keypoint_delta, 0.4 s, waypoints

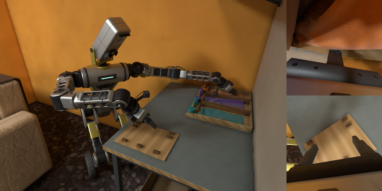R 12 471 693, 47 79 39, 64 0 -77, 100. L 663 556 1157, 77 64 3, -4 0 100, 0. Base. Camera 1321, 0 44 90, 100 1 0

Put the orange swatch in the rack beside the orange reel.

R500500500 L493500502499500501499500501 B500500500
